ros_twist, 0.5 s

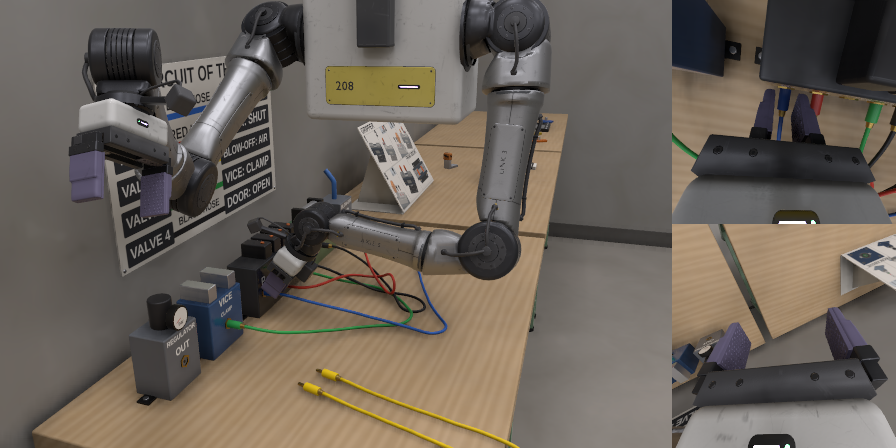R 636 -133 392, 44 20 -87, 90 -9 43, 94. L 158 -200 69, 1 -56 -83, -100 -2 0, 24. Base. Camera 1179 352 585, -88 -36 -32, -37 93 -2

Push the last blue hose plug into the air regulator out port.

right_twist: {linear: {x: 0.000, y: 0.000, z: 0.000}, angular: {x: 0.00, y: 0.00, z: 0.00}}
right_gripper: {position: 0.094}
left_twist: {linear: {x: -0.118, y: 0.105, z: 0.076}, angular: {x: -0.01, y: 0.00, z: -0.39}}
left_gripper: {position: 0.024}
cmd_vel: {linear: {x: 0.000, y: 0.000}, angular: {z: 0.000}}
